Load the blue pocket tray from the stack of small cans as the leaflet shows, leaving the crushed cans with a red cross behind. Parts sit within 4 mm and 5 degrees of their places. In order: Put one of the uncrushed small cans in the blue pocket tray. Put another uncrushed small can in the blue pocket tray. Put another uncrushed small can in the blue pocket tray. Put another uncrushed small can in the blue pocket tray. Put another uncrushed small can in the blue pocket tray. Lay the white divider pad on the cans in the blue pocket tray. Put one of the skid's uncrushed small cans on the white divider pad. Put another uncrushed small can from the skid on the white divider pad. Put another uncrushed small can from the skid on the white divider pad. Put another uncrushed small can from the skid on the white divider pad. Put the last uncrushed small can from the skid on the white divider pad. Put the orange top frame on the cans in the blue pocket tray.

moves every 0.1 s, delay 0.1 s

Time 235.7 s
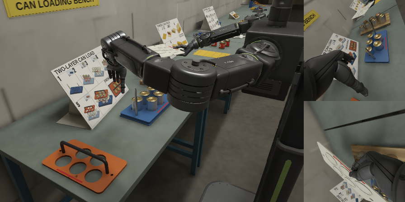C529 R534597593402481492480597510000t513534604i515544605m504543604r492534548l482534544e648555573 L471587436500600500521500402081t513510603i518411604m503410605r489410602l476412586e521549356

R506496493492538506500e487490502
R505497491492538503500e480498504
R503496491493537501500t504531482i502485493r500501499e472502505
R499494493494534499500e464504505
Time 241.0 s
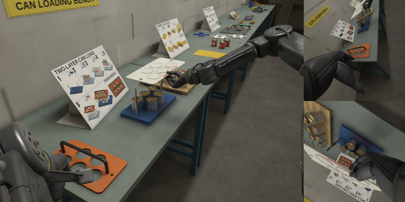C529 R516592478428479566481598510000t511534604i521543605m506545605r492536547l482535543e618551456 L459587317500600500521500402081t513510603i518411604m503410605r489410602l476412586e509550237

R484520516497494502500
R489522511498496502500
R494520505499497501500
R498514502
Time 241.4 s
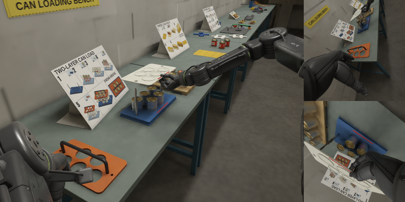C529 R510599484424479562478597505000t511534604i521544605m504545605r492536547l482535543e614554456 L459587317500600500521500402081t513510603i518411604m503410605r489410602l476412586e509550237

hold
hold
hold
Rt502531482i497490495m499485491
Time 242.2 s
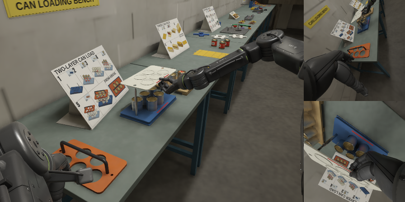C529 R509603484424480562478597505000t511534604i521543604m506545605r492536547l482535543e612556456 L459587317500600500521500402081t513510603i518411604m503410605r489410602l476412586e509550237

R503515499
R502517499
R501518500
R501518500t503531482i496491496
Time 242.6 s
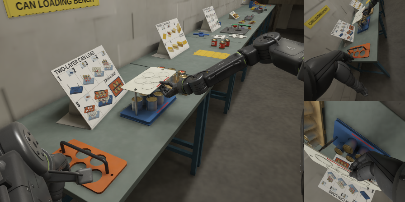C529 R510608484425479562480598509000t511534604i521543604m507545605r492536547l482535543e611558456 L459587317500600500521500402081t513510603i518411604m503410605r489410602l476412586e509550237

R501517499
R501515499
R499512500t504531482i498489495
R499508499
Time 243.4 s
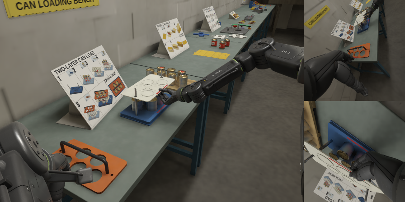C529 R509617484425479562480598509000t512534604i519544605m507545605r492536547l482535543e608563455 L459587317500600500521500402081t513510603i518411604m503410605r489410602l476412586e509550237

R504501501m497484490
R503501502
R502501502
R501501501
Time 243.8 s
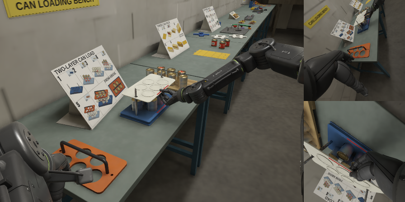C529 R510617484425479562480598509000t511534604i519544605m506545605r492536547l482535543e608563455 L459587317500600500521500402081t513510603i518411604m503410605r489410602l476412586e509550237

R500501500
R500501500
R500501499500500500500
R500501499
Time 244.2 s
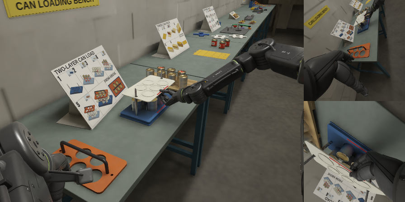C529 R510618484425479562480598509000t512534604i519544605m506545605r492536547l482535543e608563455 L459587317500600500521500402081t513510603i518411604m503410605r489410602l476412586e509550237

R501502499e494499499
hold
Rt505531482
hold
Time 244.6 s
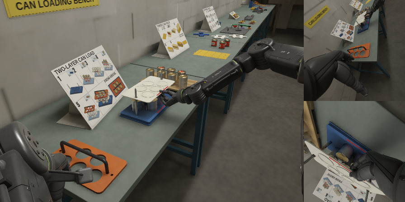C529 R510619484425479563480598509000t511534604i519544605m506545605r492536547l482535543e607563455 L459587317500600500521500402081t513510603i518411604m503410605r489410602l476412586e509549237

hold
R501499499t505530483i497485493m498485491
R501502499
R501506499
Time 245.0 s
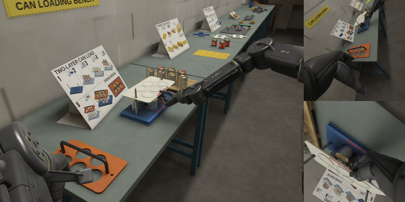C529 R510619484425479563480598509000t512534604i519544605m506545605r492536547l482535543e607563455 L459587317500600500521500402081t513510603i518411604m503410605r489410602l476412586e509549237

R501509500
R501509500i495487494
R501509500
R501510500
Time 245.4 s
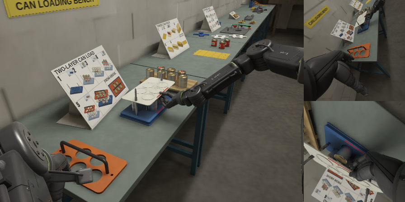C529 R510622484425479563480598509000t512534604i521543605m506545605r492536547l482535543e606565455 L459587317500600500521500402081t513510603i518411604m503410605r489410602l476412586e509549237

R501510500
R501510499
R501509499
R501508499
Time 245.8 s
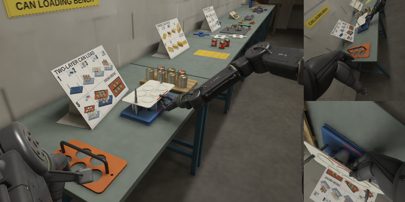C529 R510625484425479563480598509000t512534604i520544605m506545605r492536547l482535543e605567454 L459587317500600500521500402081t513510603i518411604m503410605r489410602l476412586e509549237

hold
R502503499
hold
R501499500
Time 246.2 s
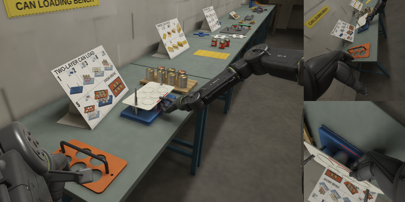C529 R510628484425479563480598509000t512534604i520544605m505545605r492536547l482535543e604568454 L459587317500600500521500402081t513510603i518411604m503410605r489410602l476412586e509549237

R501499500
hold
Rt502517493i498493497m499492496
Rt500499500i500499500m500499500
Ri500501500m500501500
Rt500499500i500502500m500502500
Rt500499500i500503500m500503500
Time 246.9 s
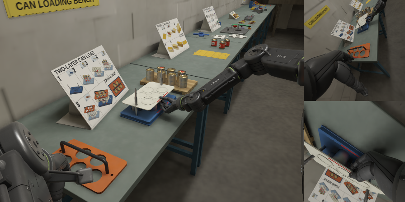C529 R510628484425479563480598509001t512531605i520544605m506545605r492536547l482535543e604568454 L459587317500600500521500402081t513510603i518411604m503410605r489410602l476412586e509549237

Rt500498500i500503500m500503500
Rt500493500i501510500m500509500r500500502l500500502
Ri500508500m500507500r500499503l500499503
Rt501495500i500506500r500498506l500499505
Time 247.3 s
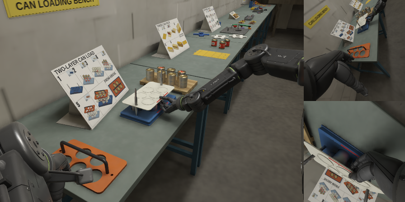C529 R510628484425479563480598509007t512529605i520549605m506549605r492536547l482535543e604568454 L459587317500600500521500402081t513510603i518411604m503410605r489410602l476412586e509549237

Rr500499503
hold
Rr500500502l500500501
R504499496l500500501
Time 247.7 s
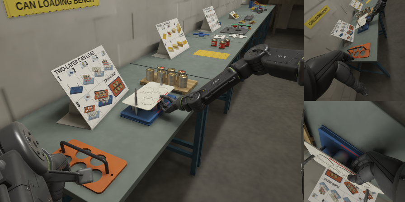C529 R510628484425479563480598509017t513524605i520554605m506554605r492534552l482534548e604568454 L459587317500600500521500402081t513510603i518411604m503410605r489410602l476412586e509549237

R511499491
R520498484499502500500r500500502
R529496479497504500500l501500501
R533492476492510501500t500499500i500501500m500501500
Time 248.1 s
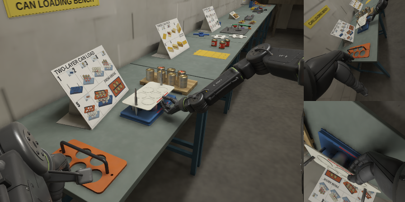C529 R514628481426479563480598509017t513524605i520554605m506555605r492534554l482534549e607568454 L459587317500600500521500402081t513510603i518411604m503410605r489410602l476412586e509549237

R533488476485518502500r500500501
R530485478480524503500t500496500i500504500m500504500l500499501
R526483482477528503500
R523481486475529504500t500495500i500504500m500504500
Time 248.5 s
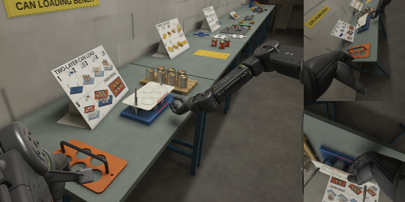C529 R525624474441491580479598496022t513522605i520557605m506557605r492534555l482533550e614566456 L459587317500600500521500402081t513510603i518411604m503410605r489410602l476412586e509549237

R521478489474529504500t500495500i500505500m500505500
R520477491473528505500
R519476494472528505500t500494500i500506500m500506500
R518476495472527506500t500496500i500503500m500503500
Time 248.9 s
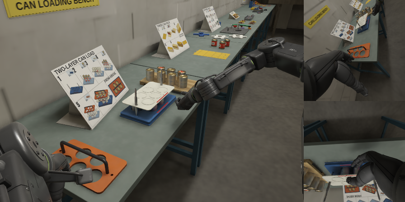C529 R533618471470516594469592475032t513517605i520562605m506562605r492534555l482533550e616562456 L459587317500600500521500402081t513510603i518411604m503410605r489410602l476412586e509549237

R517476497471527506500t500492500i500507500m500507500
R517476498471526507500t500497500i500503500m500503500
R516477499470525507500t500492500i500508500m500508500
R517477500470524508500t500497500i500503500m500503500
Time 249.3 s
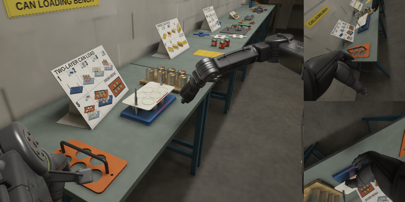C529 R540611470496546589453578458044t513511605i520568605m506568605r492534555l482533550e620558456 L459587317500600500521500402081t513510603i518411604m503410605r489410602l476412586e509549237

R517479501469523509500t500492500i500507500m500507500
R518480501469522509500t500497500i500502500m500502500
R518482501468521510500t500493500i500507500m500507500
R518485502468520511500
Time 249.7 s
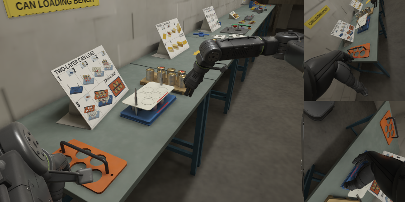C529 R547605469512578562432552448057t512504605i520574605m506574605r492534555l482533550e630555456 L459587317500600500521500402081t513510603i518411604m503410605r489410602l476412586e509549237

R518489503467519512500
R518494503467517512500
R517500502468516513500
R516508501471514512500
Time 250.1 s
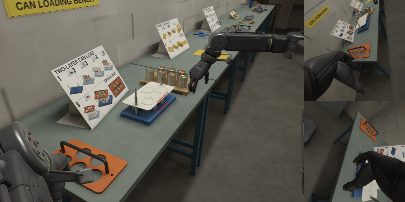C529 R552603468510595530417525449065t512500605i520579605m506579605r492534555l482533550e637555454 L459587317500600500521500402081t513510603i518411604m503410605r489410602l476412586e509549237

R514518500475511511500
R510524500482507508500
R506526500490504505500
R503521500
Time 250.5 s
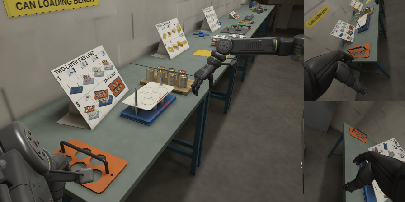C529 R556609468501600502410501456066t512500605i520579605m506579605r492534555l482533550e643557452 L459587317500600500521500402081t513510603i518411604m503410605r489410602l476412586e509549237

hold
hold
hold
hold
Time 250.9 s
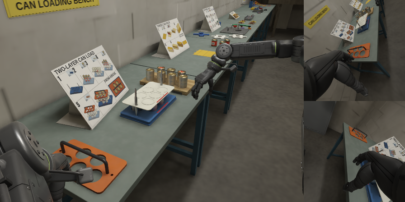C529 R556614468500600500410500457066t512500605i520579605m506579605r492534555l482533550e644557452 L459587317500600500521500402081t513510603i518411604m503410605r489410602l476412586e509549237

B502498500
B506492500
B513483500
B521474500
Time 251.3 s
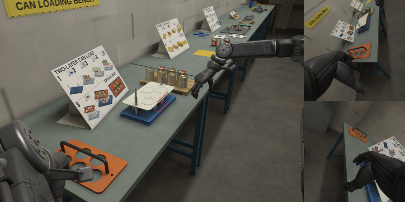C529 R556613470500600500410500457066t512500605i520579605m506579605r492534555l482533550e643557454 L459587319500600500521500402081t513510603i518411604m503410605r489410602l476412586e509549239

B527466500
B532460500
B536454500
B539451500
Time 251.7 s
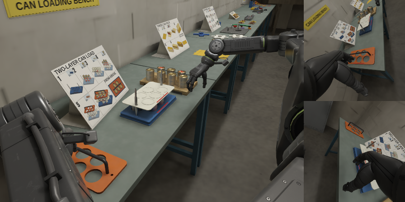C529 R553614490500600500410500457066t512500605i520579605m506579605r492534555l482533550e640558472 L456587340500600500521500402081t513510603i518411604m503410605r489410602l476412586e506549257

B540449500
B541448500
B540449500
B538452500
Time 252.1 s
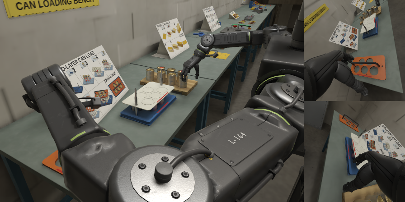C529 R548614518500600500410500457066t512500605i520579605m506579605r492534555l482533550e636557499 L451587368500600500521500402081t513510603i518411604m503410605r489410602l476412586e502549284

B535456500
B530462500
B524469500
B518477500
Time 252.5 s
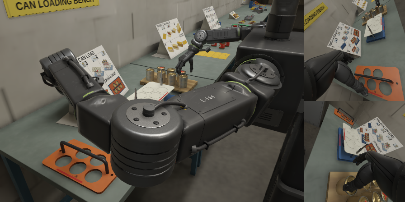C529 R545614541500600499410500457066t512500605i520579605m506579605r492534555l482533550e633557523 L448587391500600500521500402081t513510603i518411604m503410605r489410602l476412586e499549308

B511486500
hold
hold
hold
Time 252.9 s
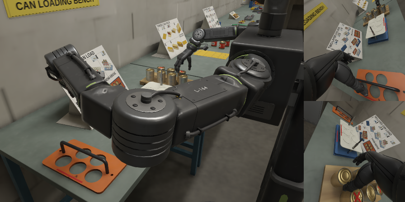C529 R544614548500600500410500457066t512500605i520579605m506579605r492534555l482533550e632557532 L447587397500600500521500402081t513510603i518411604m503410605r489410602l476412586e498549316

hold
hold
hold
R501500500
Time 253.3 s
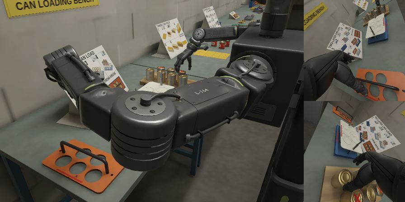C529 R544614547500600500410500457066t512500605i520579605m506579605r492534555l482533550e632557532 L447587396500600500521500402081t513510603i518411604m503410605r489410602l476412586e497549316

hold
hold
hold
hold
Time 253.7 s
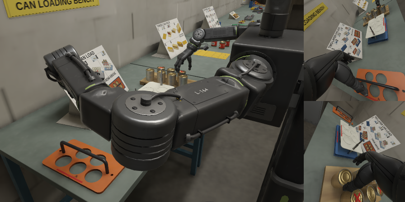C529 R544614547500600500410500457066t512500605i520579605m506579605r492534555l482533550e632557532 L447587396500600500521500402081t513510603i518411604m503410605r489410602l476412586e497549316

R501500500
R501503501
R501507501
R501510501
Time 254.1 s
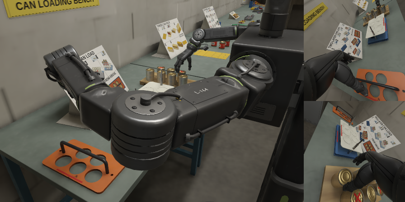C529 R544614547500600500410500457066t512500605i520579605m506579605r492534555l482533550e632557532 L447587397500600500521500402081t513510603i518411604m503410605r489410602l476412586e497549316

R501511500
R501508500
hold
hold
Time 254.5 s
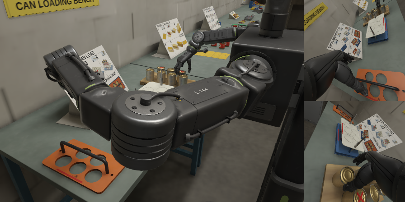C529 R544618548500600500410500457066t512500605i520579605m506579605r492534555l482533550e631558532 L447587397500600500521500402081t513510603i518411604m503410605r489410602l476412586e497549316

hold
R501504500501500500500
R502509501
R502515502
R502518502
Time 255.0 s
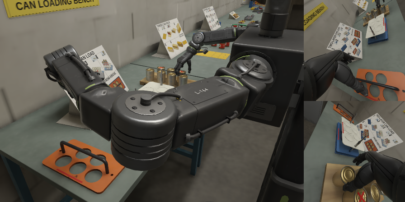C529 R544619548500600500410500457066t512500605i520579605m506579605r492534555l482533550e631558532 L447587396500600500521500402081t513510603i518411604m503410605r489410602l476412586e497549316

R501518501
R500515500
R500509499
R501504499
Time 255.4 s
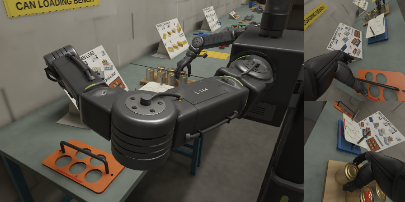C529 R544625548500600500410500457066t512500605i520579605m506579605r492534555l482533550e629560532 L447587397500600500521500402081t513510603i518411604m503410605r489410602l476412586e497549316

hold
Rt500501500i500498500m500497500
Rt500507500i500492500m500492500
Rt500510500i500488500m500488500
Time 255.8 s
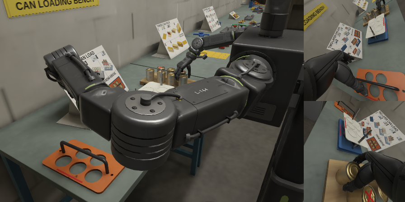C529 R545627548500600501410500457065t512500605i520578605m506578605r492534555l482533550e629560532 L447587396500600500521500402081t513510603i518411604m503410605r489410602l476412586e497549316

Rt500510500i500488500m500488500
Rt500509500m500491500
Rt500505500i500499500m500498500
Rt501519498i499493499m499494498r500500498l500500498
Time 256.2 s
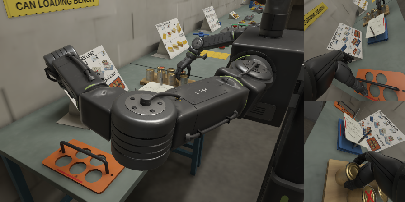C529 R544627548500600501410500457049t512506605i520568606m506568606r492534555l482533550e629560532 L447587396500600500521500402081t513510603i518411604m503410605r489410602l476412586e497549316

Rt502531494i498487498m499488496l501500498
R501498499t503533493i498485498m499485496r500500497
R500492498t503534491i499482497m500483495l501501498
R499484495m500482495r500500498
R496475488500502500500i499481496r500500498l500500498
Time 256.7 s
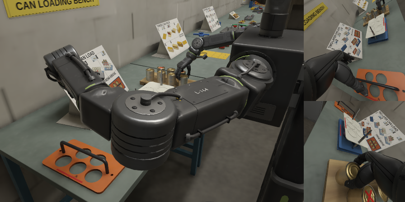C529 R545626548500600501410500457047t513509605i520569605m505568605r492534553l483533548e629560532 L447587397500600500521500402081t513510603i518411604m503410605r489410602l476412586e497549316

R493470478500505500500r500500498l500500498
R488469466500509500500
R484471457500512501500i498482497m500483495r500500498l500500498
R480474452500515501500
